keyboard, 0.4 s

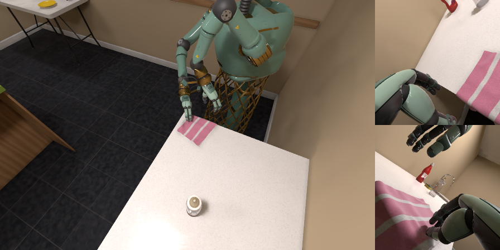R 9 697 526, 14 83 -54, -5 -54 -84, 5, tips 13 30 104, 18 48 105, 3 47 105. L 106 606 534, 7 99 7, -68 0 73, 52, tips 13 -7 105, 18 -71 105, 4 -71 105. Camera 714, 0 82 57, 100 0 0

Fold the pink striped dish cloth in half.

R> z3 thumb 0 1 0 L> a38 r11 s52 k2 e2 j2 x5 index 0 2 0
